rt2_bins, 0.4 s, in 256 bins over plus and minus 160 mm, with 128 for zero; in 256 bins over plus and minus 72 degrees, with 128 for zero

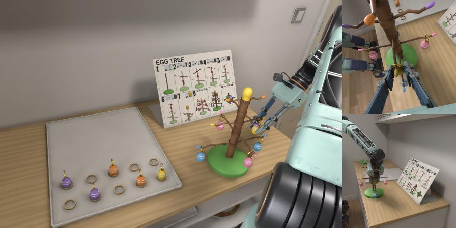R 400 -344 917, 4 60 -80, 100 -8 -1, 27. Base. Camera -60 279 1424, 72 -41 -57, -45 -89 7

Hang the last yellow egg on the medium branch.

0 128 128 128 128 128 128 170 128 128 128
